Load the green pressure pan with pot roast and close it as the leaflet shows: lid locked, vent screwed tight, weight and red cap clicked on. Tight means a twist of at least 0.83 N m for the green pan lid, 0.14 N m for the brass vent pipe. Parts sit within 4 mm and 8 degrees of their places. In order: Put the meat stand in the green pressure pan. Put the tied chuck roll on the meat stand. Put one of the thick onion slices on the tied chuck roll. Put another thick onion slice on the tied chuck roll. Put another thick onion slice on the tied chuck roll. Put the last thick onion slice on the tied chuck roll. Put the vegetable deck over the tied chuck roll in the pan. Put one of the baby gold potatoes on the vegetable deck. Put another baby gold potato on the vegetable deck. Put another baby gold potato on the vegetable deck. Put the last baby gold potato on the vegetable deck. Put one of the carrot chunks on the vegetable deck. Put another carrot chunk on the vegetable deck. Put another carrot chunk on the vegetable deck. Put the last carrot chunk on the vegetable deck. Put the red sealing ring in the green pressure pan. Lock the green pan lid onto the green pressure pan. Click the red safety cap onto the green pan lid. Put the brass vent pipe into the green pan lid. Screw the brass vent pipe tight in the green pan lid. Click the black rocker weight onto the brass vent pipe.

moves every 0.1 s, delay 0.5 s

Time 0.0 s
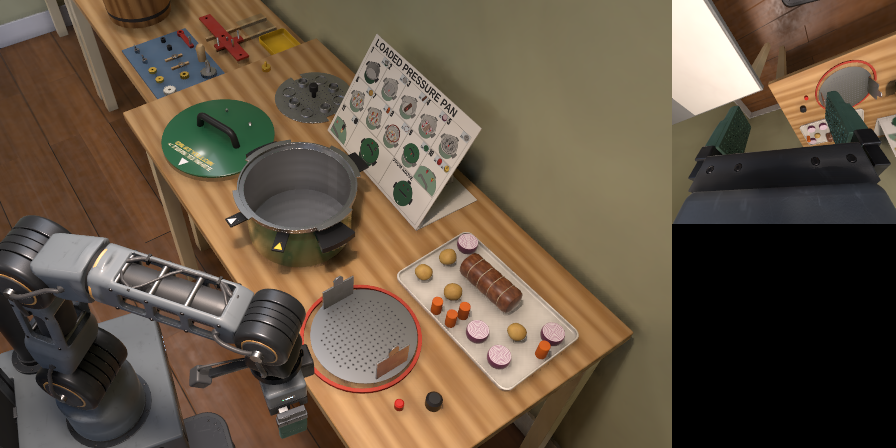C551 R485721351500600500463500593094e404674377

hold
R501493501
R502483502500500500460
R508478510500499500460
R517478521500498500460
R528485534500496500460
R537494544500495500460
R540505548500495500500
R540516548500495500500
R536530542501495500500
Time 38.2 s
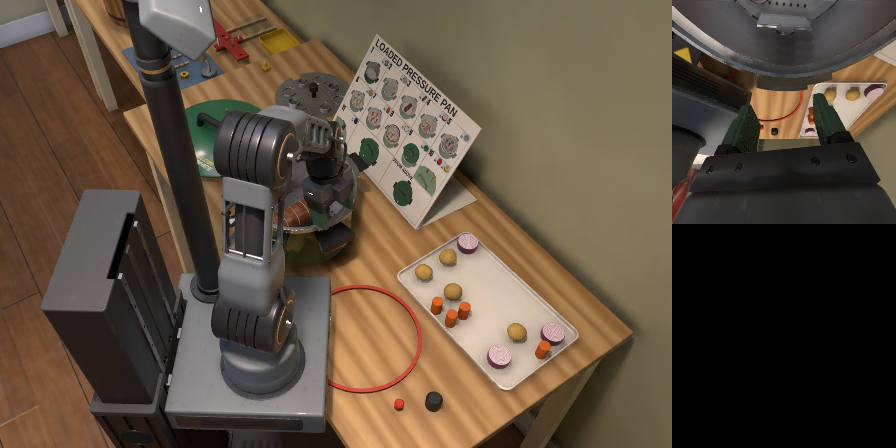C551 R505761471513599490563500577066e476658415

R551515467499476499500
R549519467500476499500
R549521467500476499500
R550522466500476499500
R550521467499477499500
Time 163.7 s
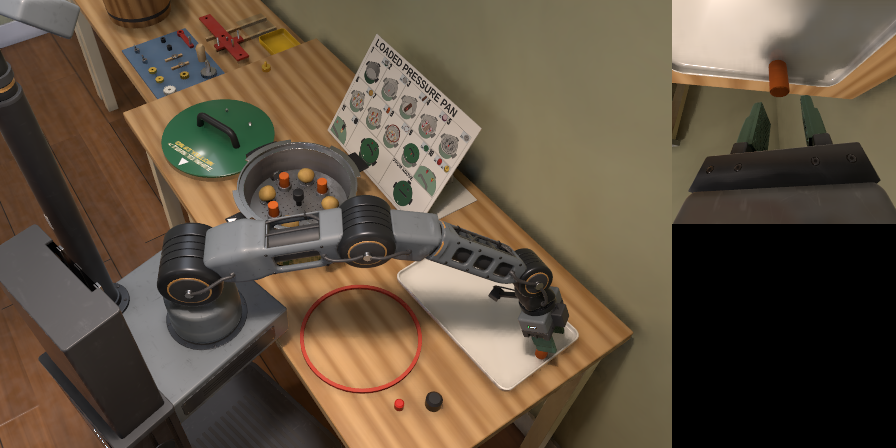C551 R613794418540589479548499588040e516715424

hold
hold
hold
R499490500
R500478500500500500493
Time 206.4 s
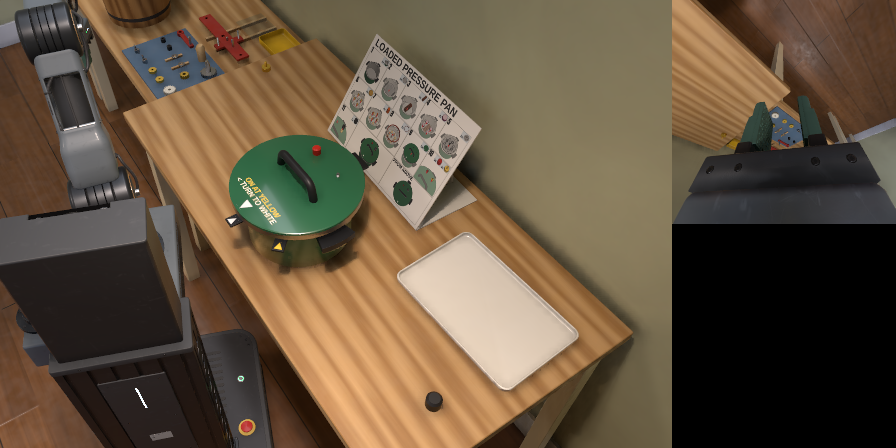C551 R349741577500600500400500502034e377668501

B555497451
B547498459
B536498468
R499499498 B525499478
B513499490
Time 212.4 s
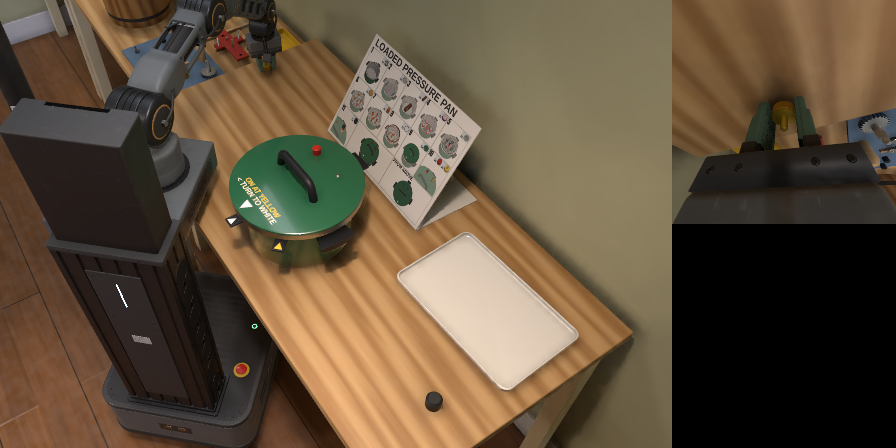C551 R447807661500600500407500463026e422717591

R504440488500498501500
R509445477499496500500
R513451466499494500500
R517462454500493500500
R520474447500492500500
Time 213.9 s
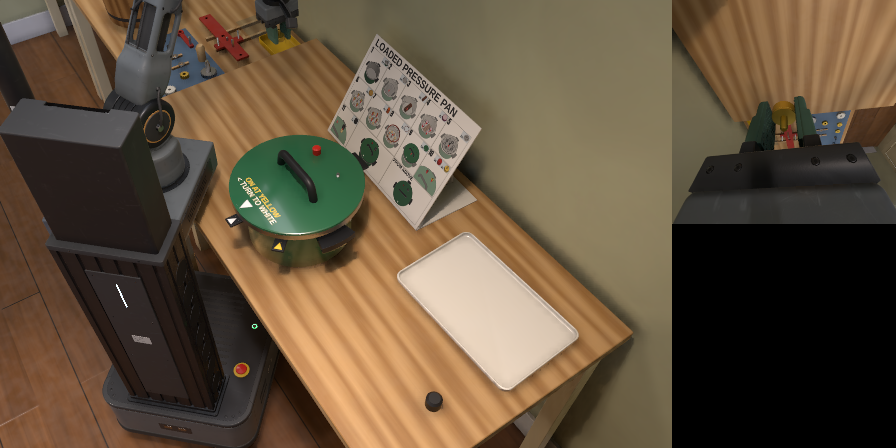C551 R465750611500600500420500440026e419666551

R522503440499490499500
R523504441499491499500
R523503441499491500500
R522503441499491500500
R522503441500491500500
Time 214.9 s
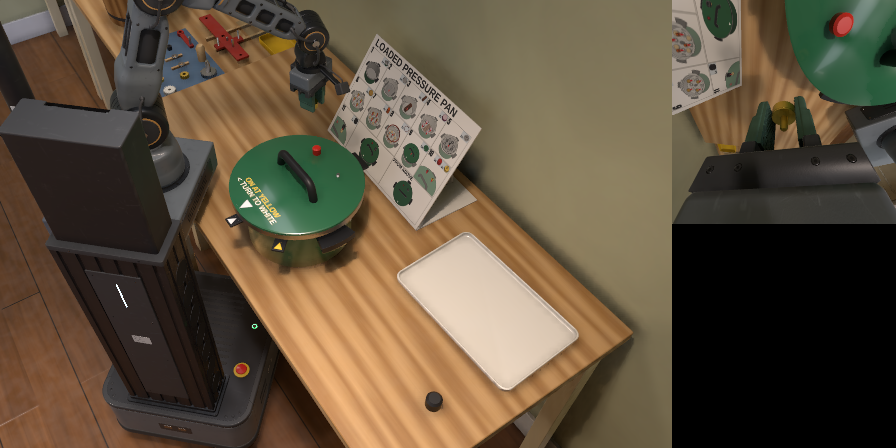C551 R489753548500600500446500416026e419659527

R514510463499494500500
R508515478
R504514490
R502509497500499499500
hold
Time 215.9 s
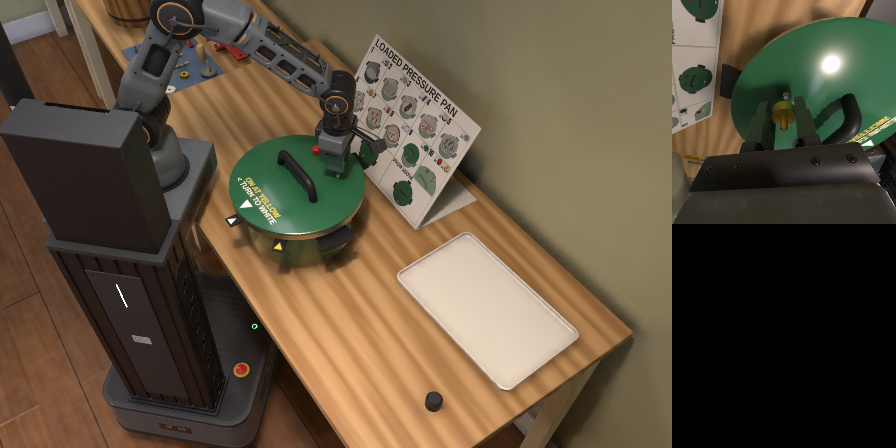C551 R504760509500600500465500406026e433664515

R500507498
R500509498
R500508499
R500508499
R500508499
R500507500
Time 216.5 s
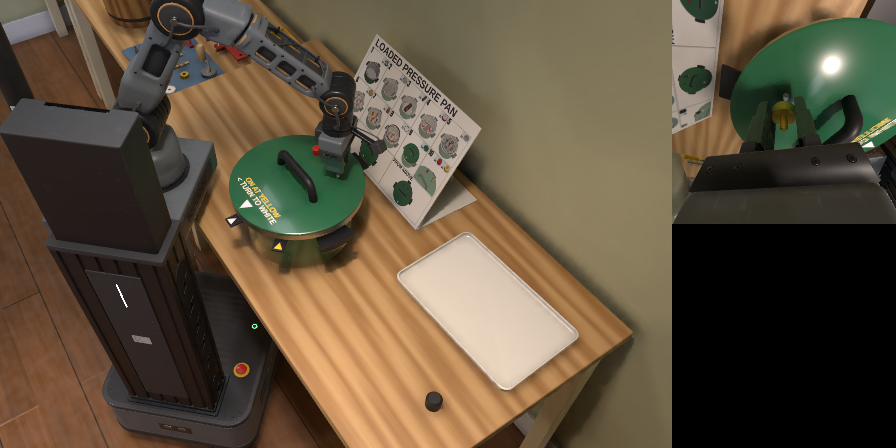C551 R504761509500600500465500406026e433664515

R500506501
hold
R501501500
hold
hold
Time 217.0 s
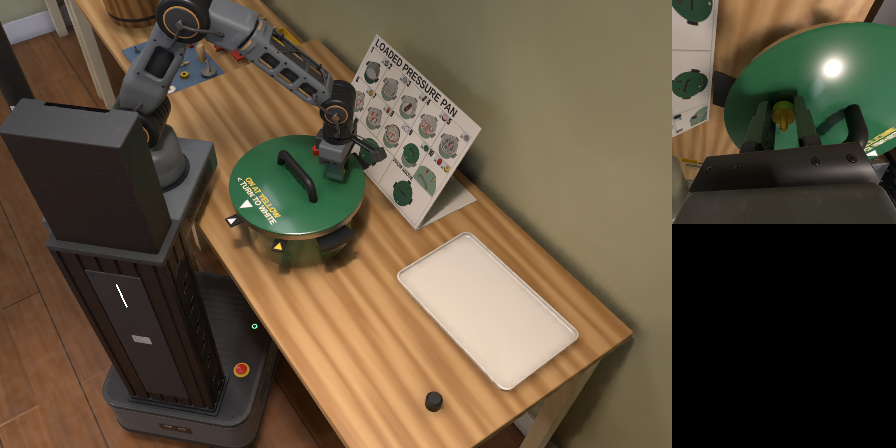C551 R504765508500600500465500406026e435666515

R501501500500518500500
R501501499500537500500
R501501499500548500500
R501501499500554500500
R501501499500557500500
R501501500500558500500
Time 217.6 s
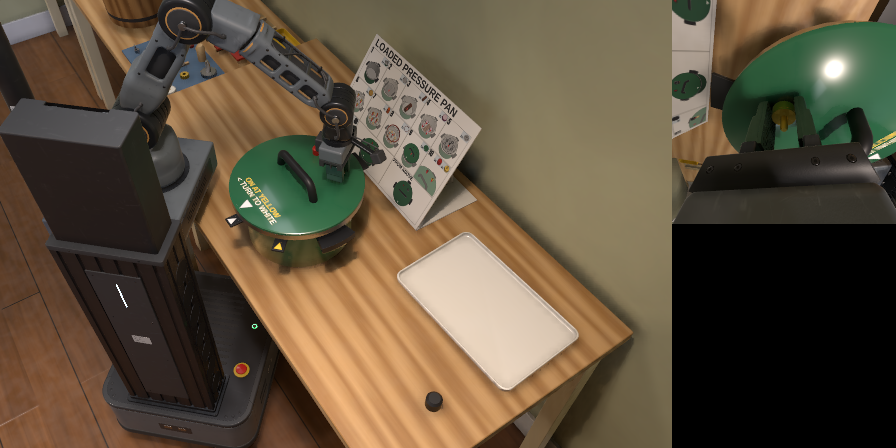C551 R504767508500600500462500407026e436666515

R501501500500559500500
R501501500500558500500
R501501499500558500500
R501501499500558500500
R501501499500558500500
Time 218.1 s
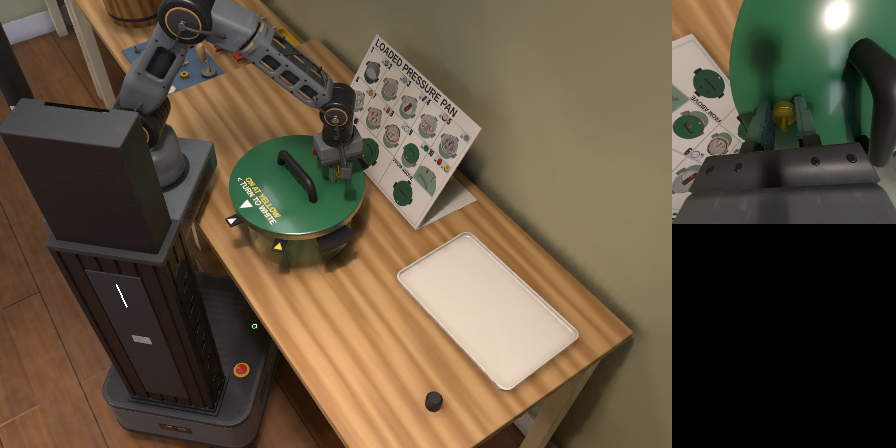C551 R504767508500600500403500476026e436666515

R501501499500558500500
R501501499500558500500
R501501499500558500500
R502501499500557500500
R502501499500558500500
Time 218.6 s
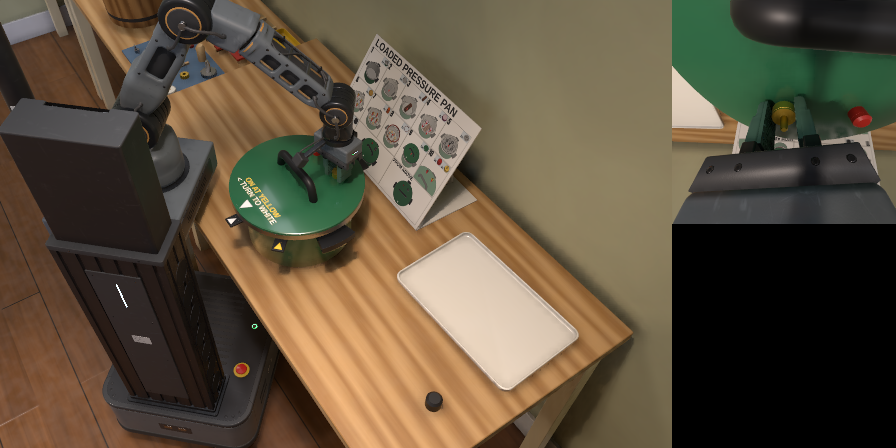C551 R504767508500600500432500574026e436666515

R502501499500558499500
R502501499500558499500
R502501499500558500500
R501501499500558500500
R501501499500558499500
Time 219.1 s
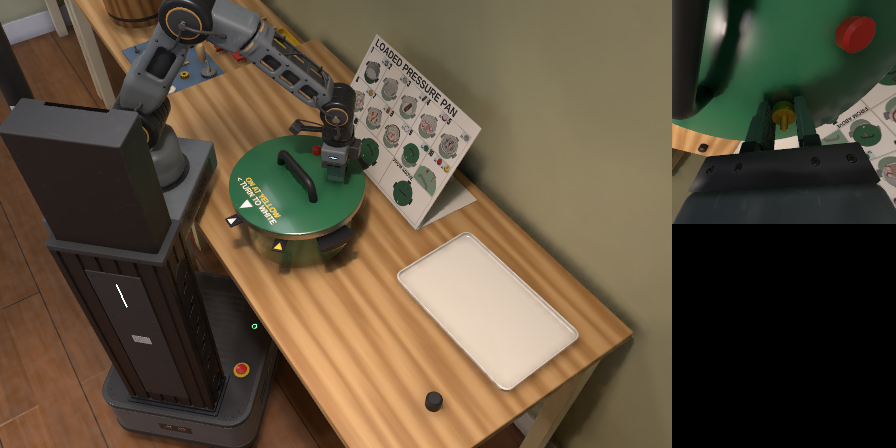C551 R504767508500600500531500595026e436666515

R501501499500558500500
R501501498500558500500
R501501498499558500500
R501501499499558500500
R501501499499557500500
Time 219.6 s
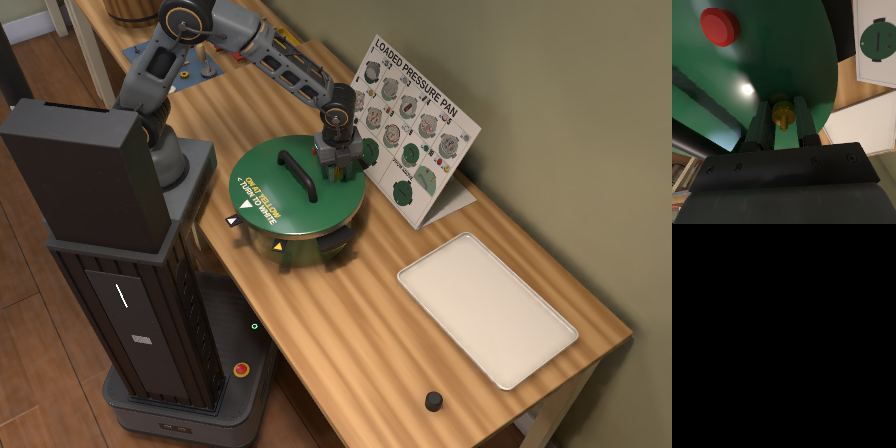C551 R504767508500600500598500518026e436666515

R501501499500552500500
R501501499500545500500
R501501499499527500500
hold
hold
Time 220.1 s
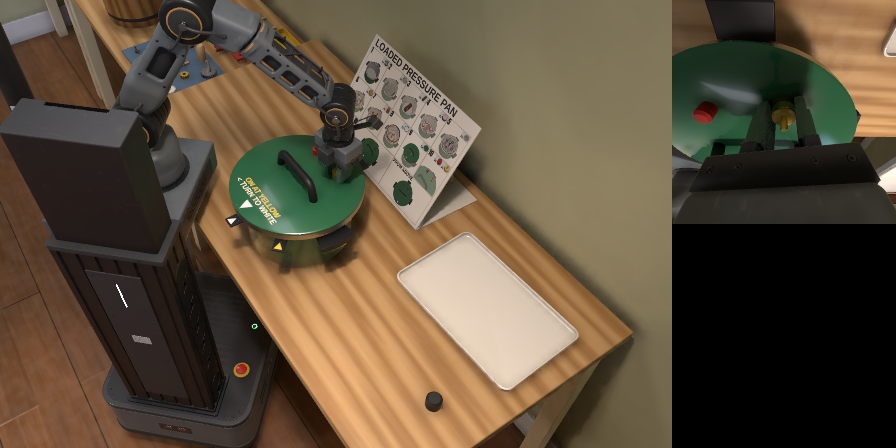C551 R504767508500600500564500423026e436666515

hold
R501501499500501499514
R501501499500501499509
hold
hold
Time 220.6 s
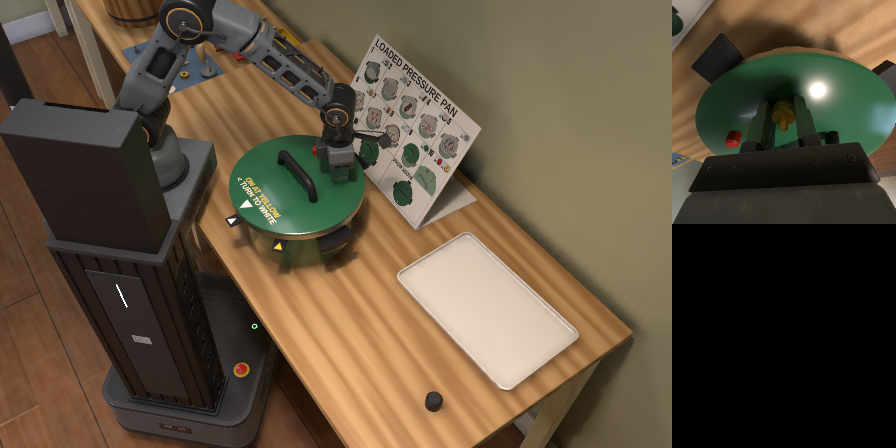C551 R504767508500600500517500401026e437666515

hold
hold
R500500500500490500500
R500500500500472500500
R499500500500456500500
R500500500500446500500
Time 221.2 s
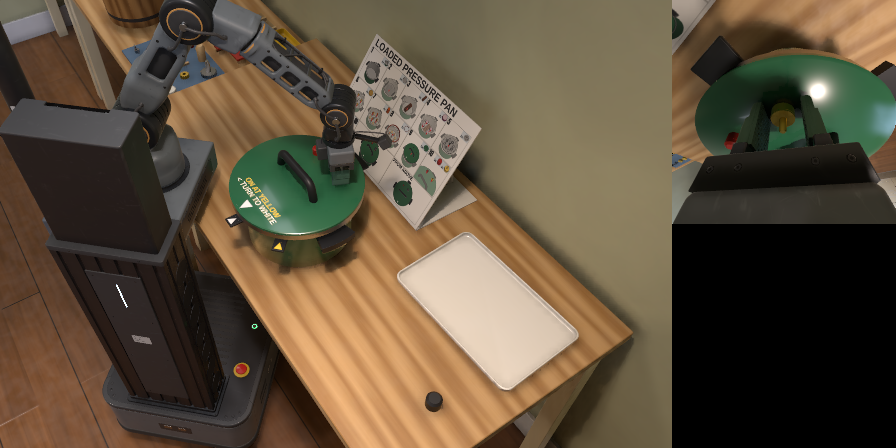C551 R504767508500600500516500401038e437666514

R500500500500442500500
R500500500500441500500
R500500500500440500500
R500500500500441500500
R500500500500440500500
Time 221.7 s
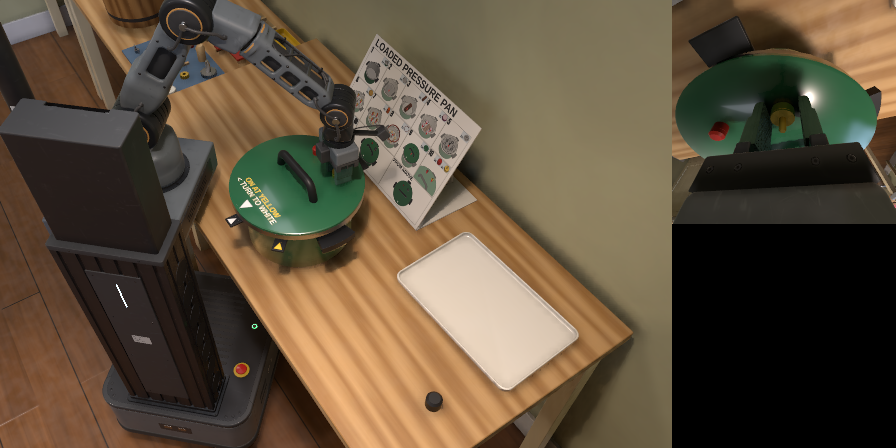C551 R504767508500600500551500414035e436666514

R500500500500440500500
R500500500500440500500
R500500500500440500500
R500500500500441500500
R500500500500441500500
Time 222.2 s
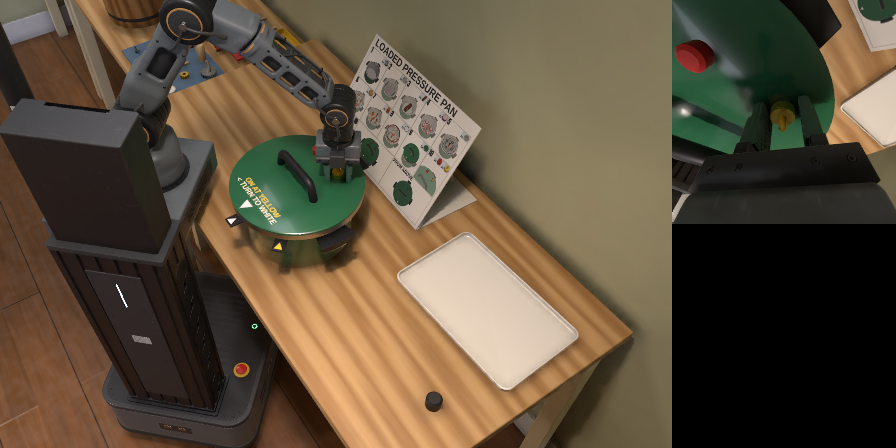C551 R504767508500600500600500506035e437666514

R500500500500440500500
R500500500500441500500
R500500500500441500500
R500500500500440500500
R500500500500440500500
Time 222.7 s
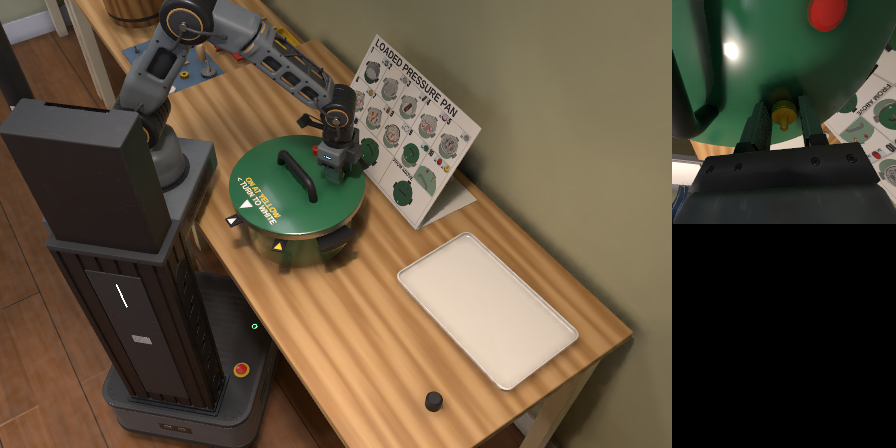C551 R504767508500600500538500592035e437666514

R500500500500441500500
R500500500500443500500
R500500501500449500500
R500500501500464500464
R500500500500483499500
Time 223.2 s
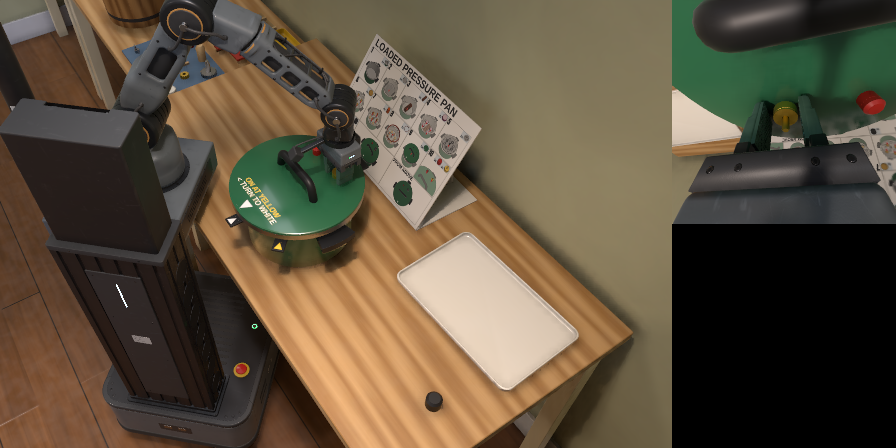C551 R504767508500600500434500575035e437667514

hold
hold
hold
hold
R501500500500510500500
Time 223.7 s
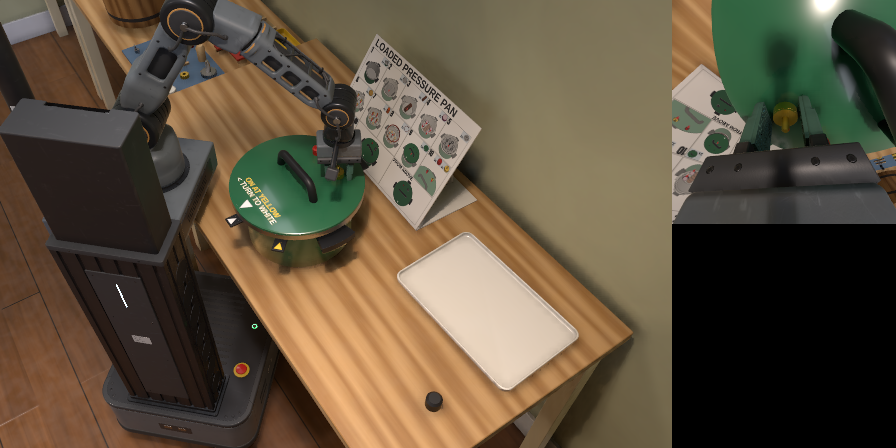C551 R504767508499600500400499491035e437667515

R501500500500528500500
R501500500500544500500
R501500500500555500500
R501500500500559500500
R502500500500561500500
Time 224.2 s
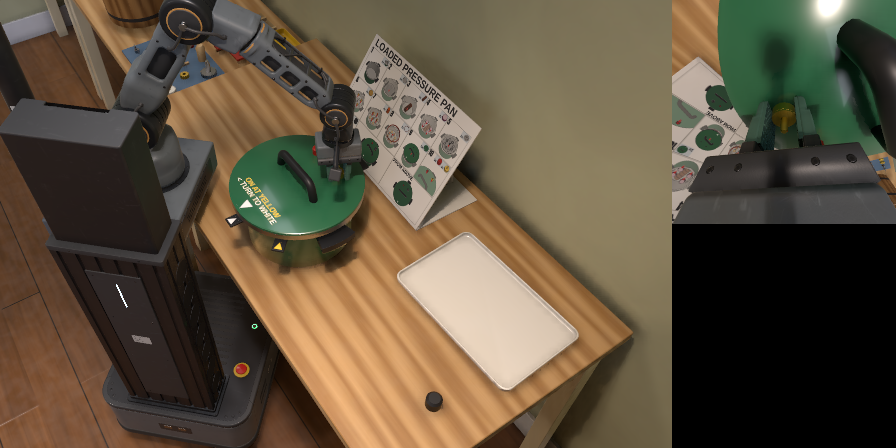C551 R504767508500600500401500487026e437666515

R502500500500561500500
R502500499500561500500
R502500499500561500500
R502500499500561499500
R502500499500561499500
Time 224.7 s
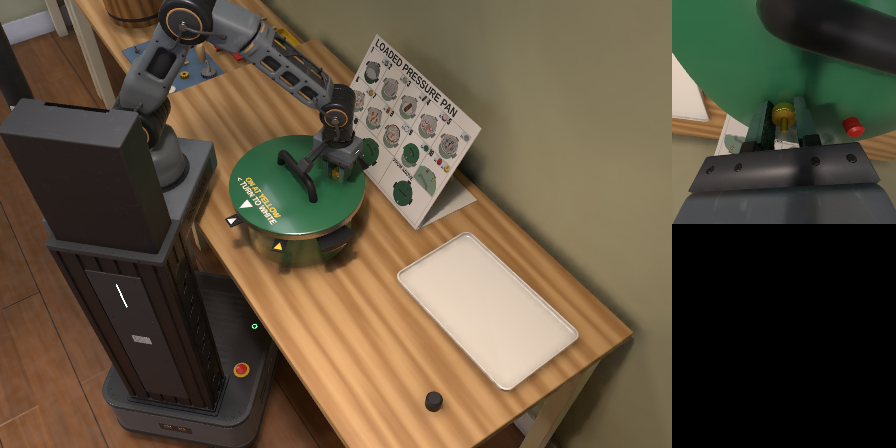C551 R504767508500600500421500561026e437666515

R502500499500561500500
R502500499500561500500
R502500499500562499500
R502500498499561499500
R501500498499560500500
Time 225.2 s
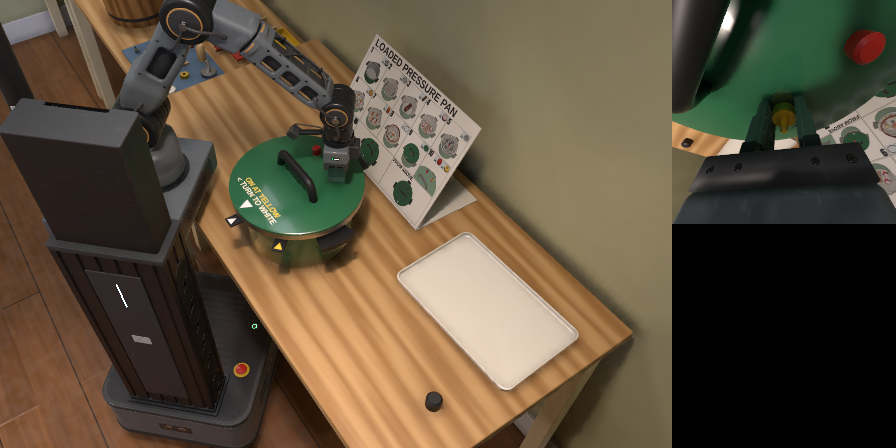C551 R504768508500600500520500598026e437666515

R501500498500560500500
R501500498500562500500
R501500498500561500500
R501500498499560500500
R500500498499557500500
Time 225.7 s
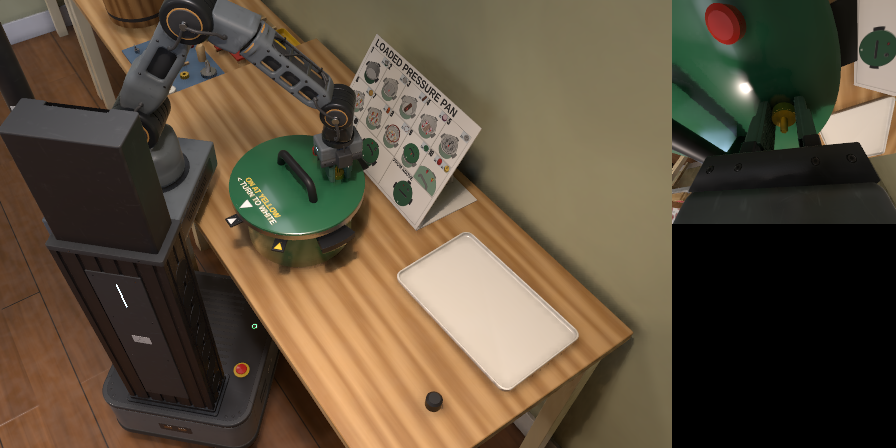C551 R504768508500600500597500524026e437666515

R500500499500552500500
R500500499500538500500
R500500499500519500500
hold
hold
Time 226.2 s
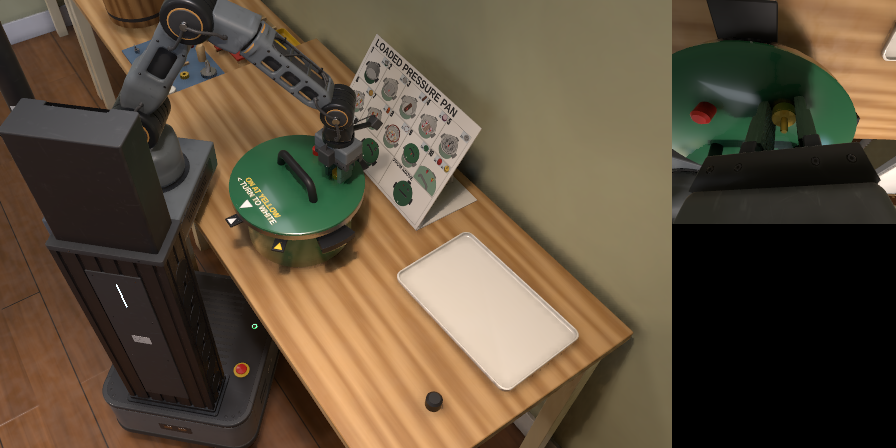C551 R504768508500600500565500424026e437667515

R500500499500500500515
R500500499500500500509
hold
hold
hold
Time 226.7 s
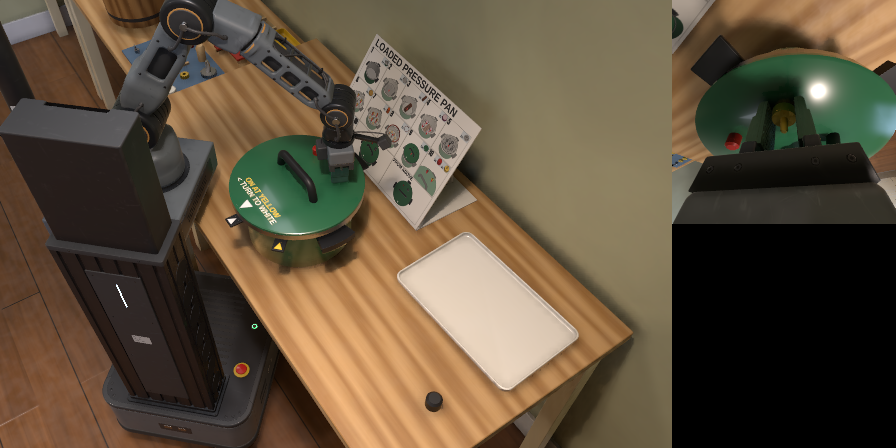C551 R504768508500600500516500401026e437667515

hold
R500500500500497500500
R500500500500482500500
R500500500500464500500
R500500500500450500500
R500500500500444500500
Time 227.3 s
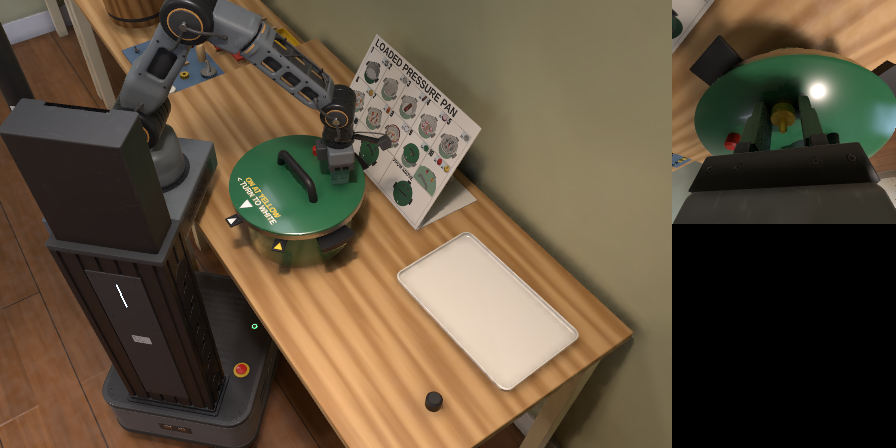C551 R504768508500600500516500401035e437667514

R500500500500441500500
R500500500500440500500
R500500500500440500500
R500500500500441500500
R500500500500441500500
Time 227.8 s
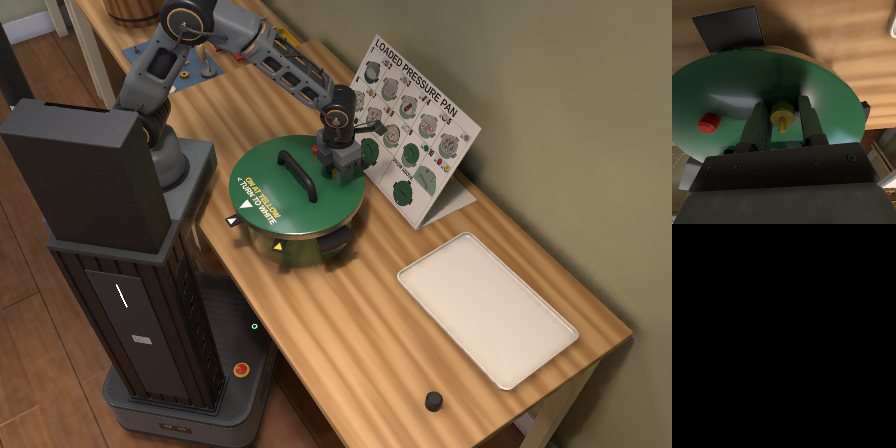C551 R504768508500600500567500426035e437667514

R500500500500441500500
R500500500500440500500
R500500500500440500500
R500500500500440500500
R500500500500440500500
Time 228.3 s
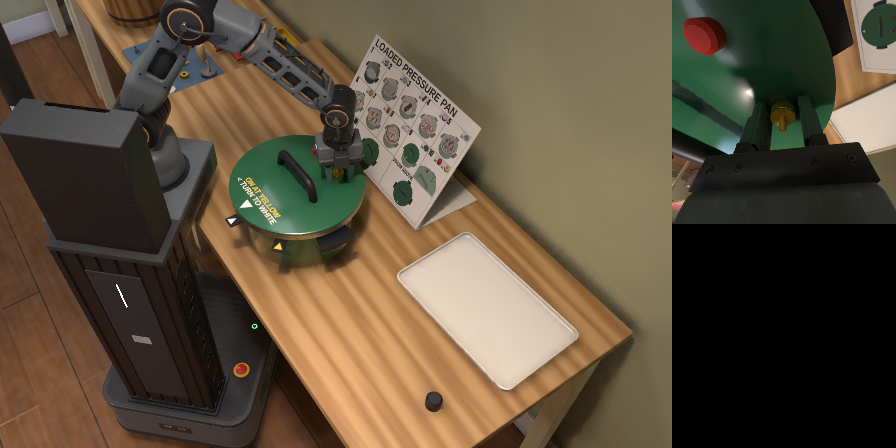C551 R504768508500600500596500528035e437667514

R500500500500440500500
R500500500500440500500
R500499500500440500500
R500499500500440500500
R500500500500440500500
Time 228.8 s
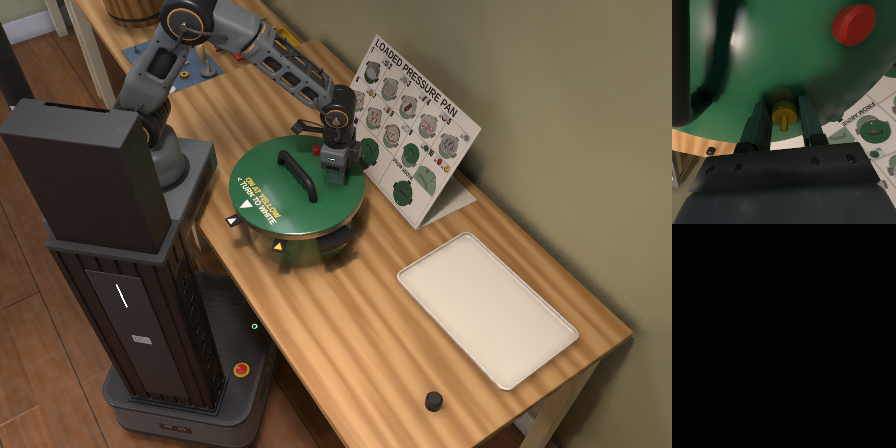C551 R504768508500600500517500599035e437667514

R500500500500441500500
R500500500500447500500
R500500500500455500464
R500500500500473500500
hold
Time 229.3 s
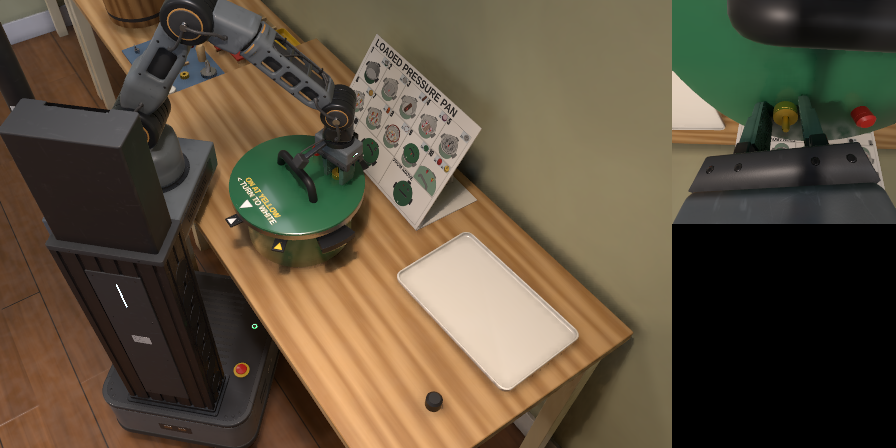C551 R504768508500600500419500558035e437667514

hold
hold
hold
R501500500500503499500
R501500500500519499500
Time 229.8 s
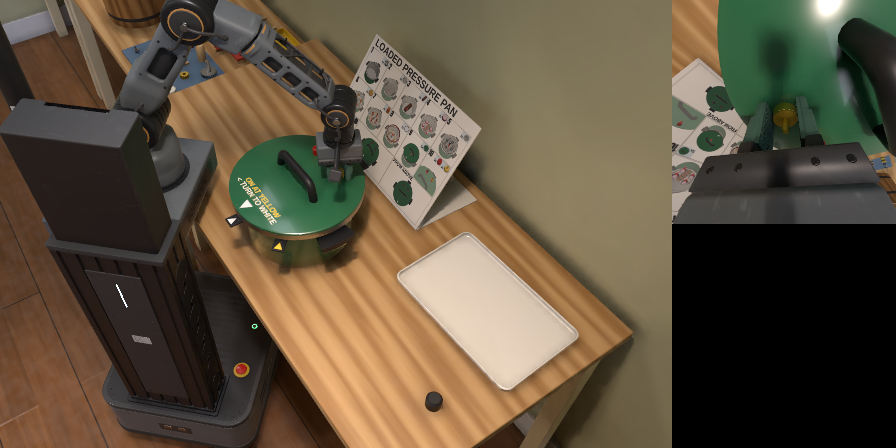C551 R504768508499600500401499487027e437667514

R501500500500537500500
R501500500500550500500
R501500500499557499500
R501500500499561500500
R502500500500560500500
R502500500500561499500
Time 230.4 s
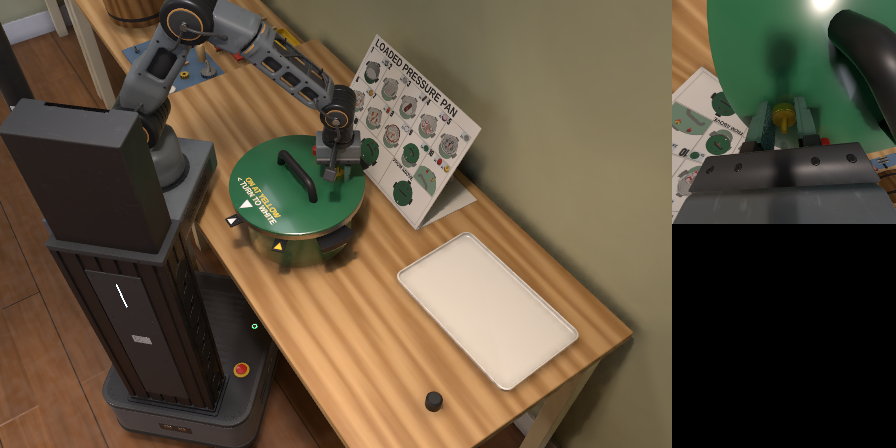C551 R504768508499600500400499505026e437667514

R502500500500561499500
R502500499500561500500
R502500499500561500500
R502500499500561499500
R502500499499561499500
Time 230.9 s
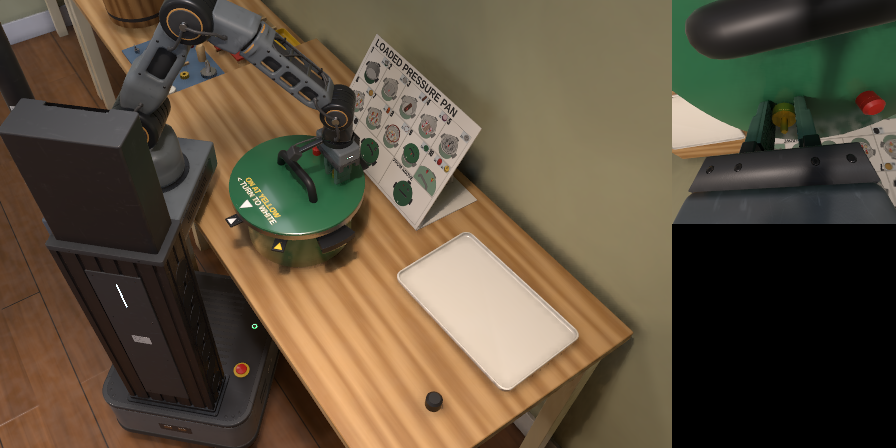C551 R503768508499600500455500589026e437667514

R502500498499562500500
R502500498500561500500
R502500498500560500500
R501500498499561500500
R501500498499561500500
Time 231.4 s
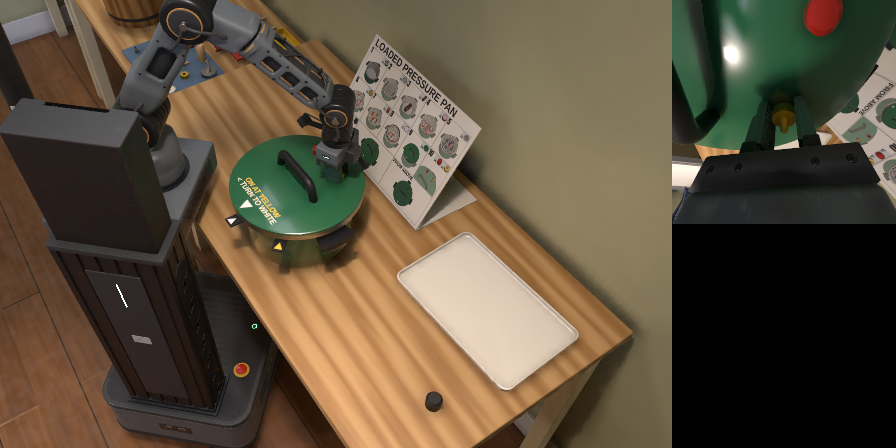C551 R504768508500600500560500580026e437667514

R501500498499561500500
R501500498500561500500
R500500498500560500500
R500500498499555500500
R500500498499546500500
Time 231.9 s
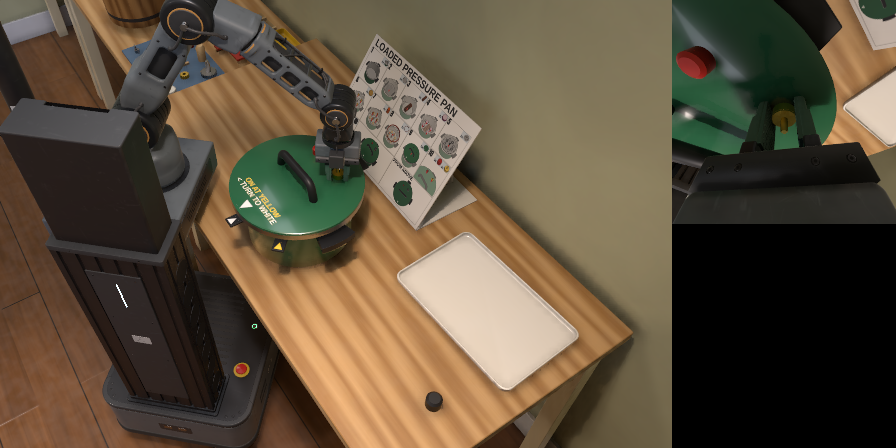C551 R504768508500600500598500481026e437667515

R500500499500528500500
R500500499500511500500
hold
hold
R500500499500500500515
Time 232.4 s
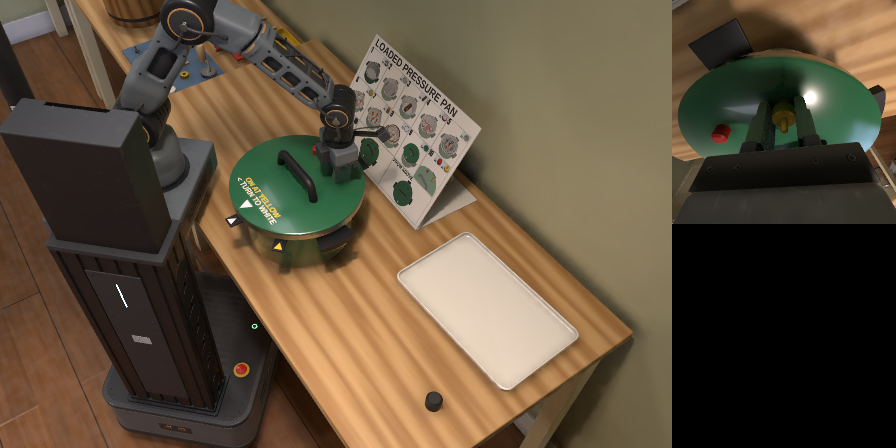C551 R504768508500600500532500405026e437667515

R500500499500500500510
hold
hold
hold
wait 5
R500500500500497500500
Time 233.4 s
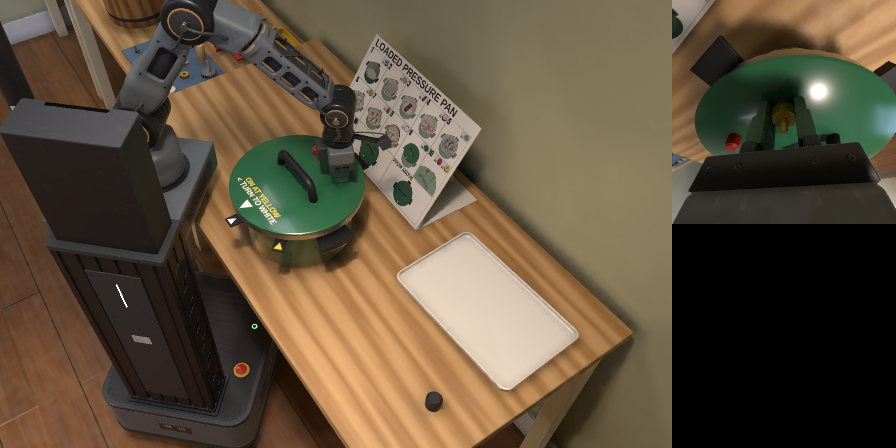C551 R504768508500600500516500401026e437667514

R500500500500482500500
R500500500500464500500
R500500500500451500500
R500500500500444500500
R500500500500440500500
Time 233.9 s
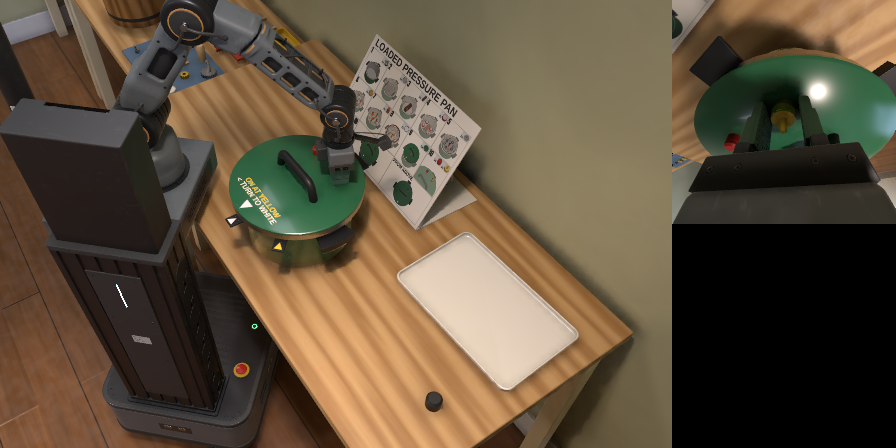C551 R504768508500600500517500401036e437667514

R500500500500440500500
R500500500500440500500
R500499500500440500500
R499499500500440500500
R499500500500440500500
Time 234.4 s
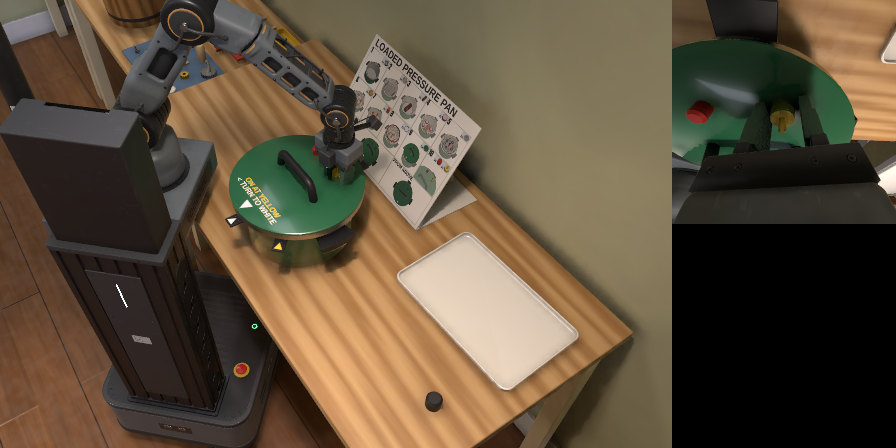C551 R504768508500600500582500442036e437667514

R500501500500440500500
R501500500500440500500
R500500500500440500500
R500500500500440500500
R500500500500440500500
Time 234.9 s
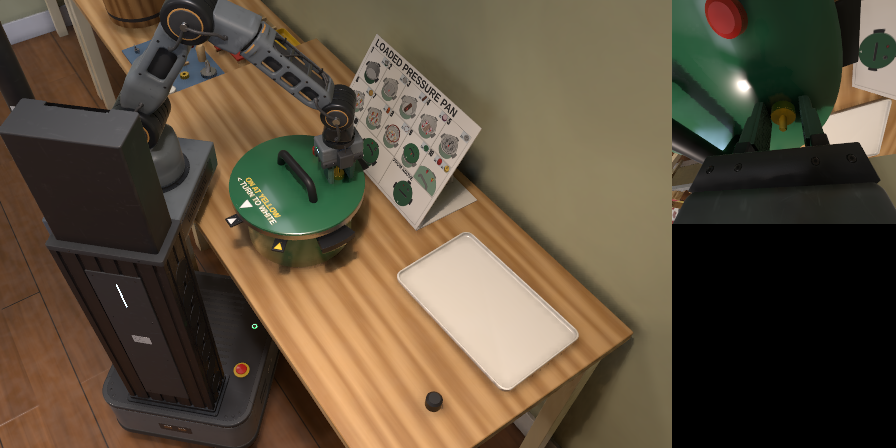C551 R504768508500600500588500548036e437667514

R500500500500440500500
R499500500500441500500
R500500500500440500500
R500500500500441500500
R500500500500441500500
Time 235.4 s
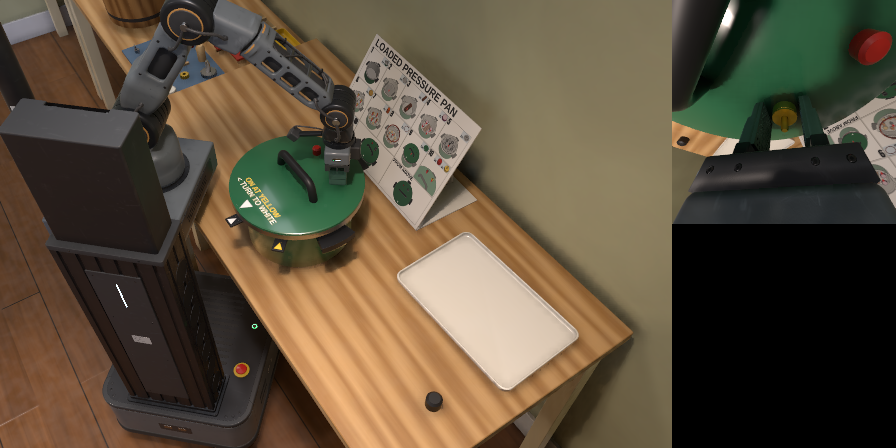C551 R504768508500600500495500600036e437667514

R500500500500446500500
R500500500500455500464
R500500500500474500500
R500500500500490500500
hold
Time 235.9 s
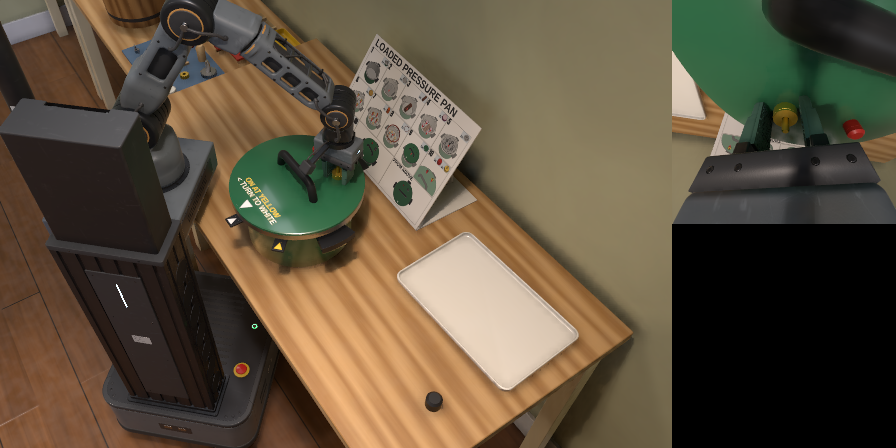C551 R504768508500600500408500540036e437667514

hold
hold
R501500500500504499500
R501500500500519499500
R501500500500537500500
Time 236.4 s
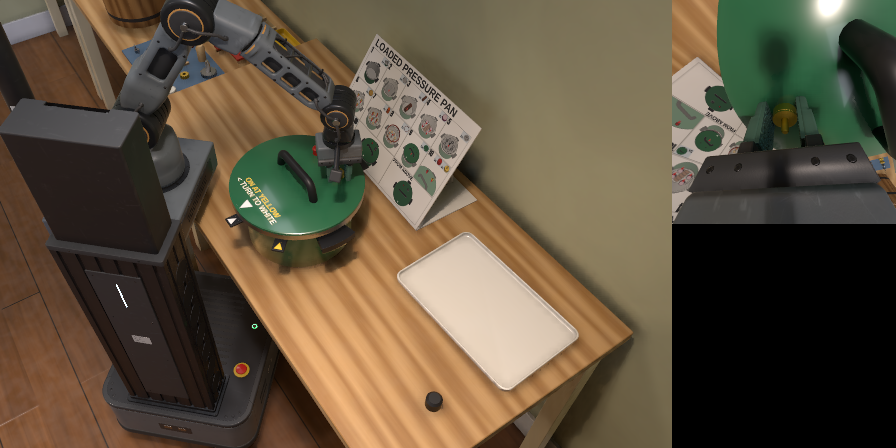C551 R504768508499600500401499486027e437667514

R501500500500550500500
R501500500500556500500
R501500500500559500500
R502500500500561500500
R502500500500561500500
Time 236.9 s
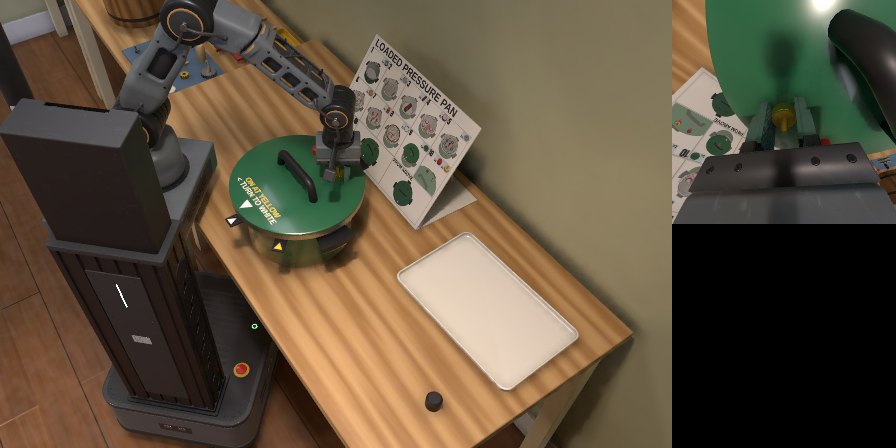C551 R504768508500600500400500506026e437667514

R502500500500561500500
R502500500500561500500
R502500499500561500500
R502500499500561500500
R502500499500560500500
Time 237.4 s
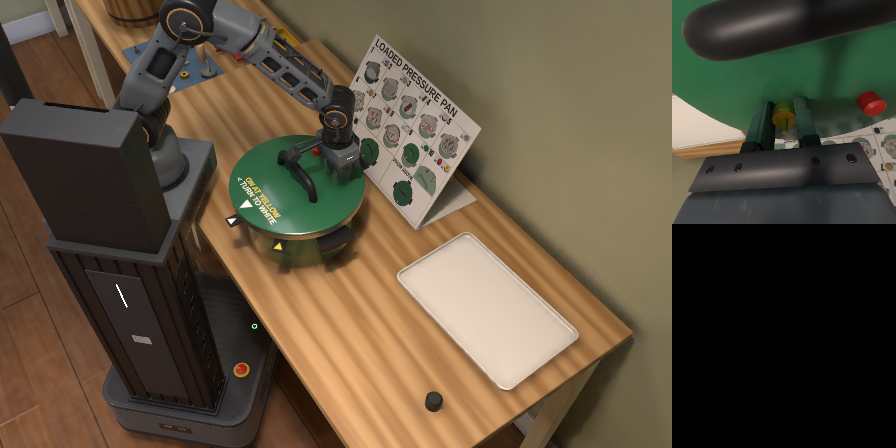C551 R503768508500600500455500589026e437667514

R502500498499561500500
R502500498499560500500
R502500498500560500500
R502500498500561499500
R501500498499561500500
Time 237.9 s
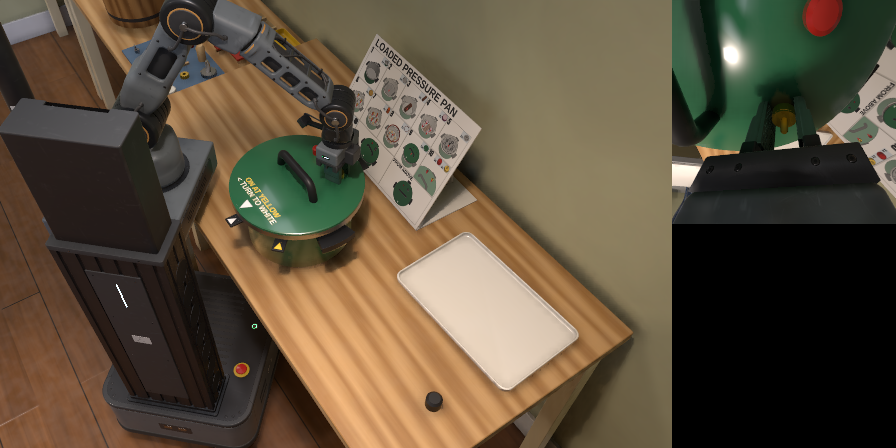C551 R504768508500600500561500579026e437667514

R501500498499561500500
R501500499499560500500
R501500499500560499500
R502500499500555499500
R502500499500547500500
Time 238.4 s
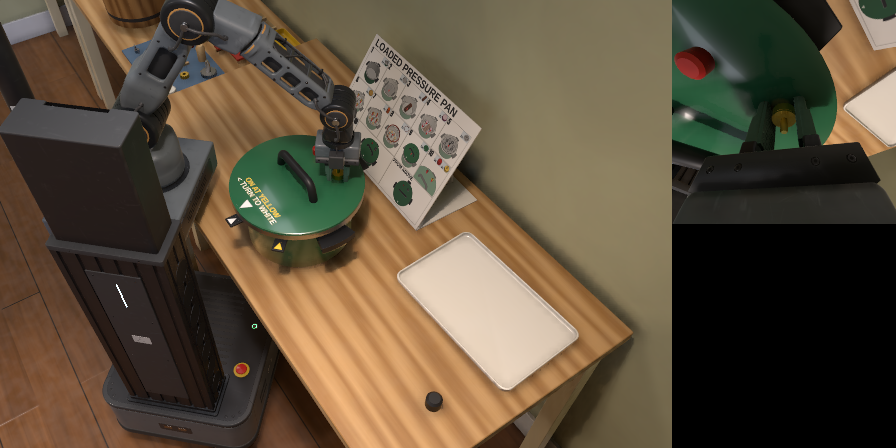C551 R504768508500600501598500480026e437667514

R501500499499528500500
hold
R501500499500503500500
hold
hold
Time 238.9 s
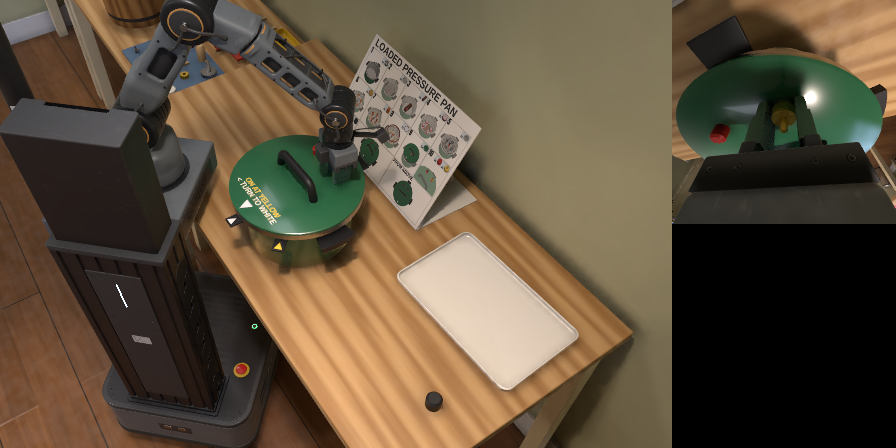C551 R504768508500600500532500405027e437667514

R501500499500500499516
hold
hold
hold
hold
hold
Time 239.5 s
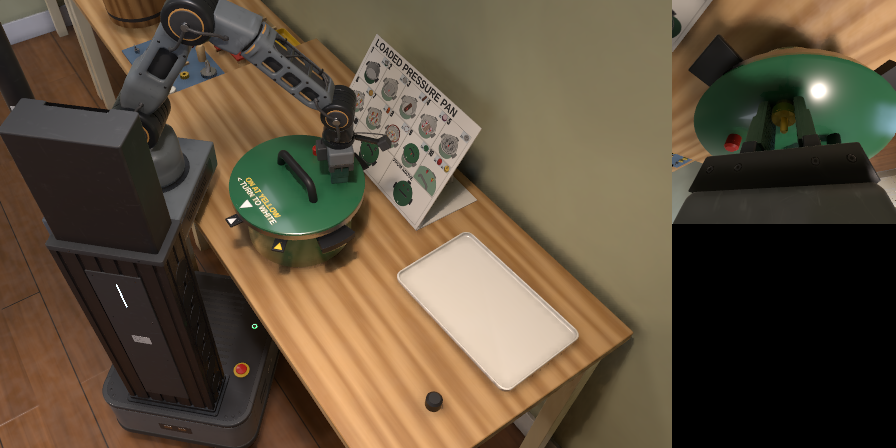C551 R504768508499600500516500401026e437667514

hold
hold
R499490500
R499478500
R499463500
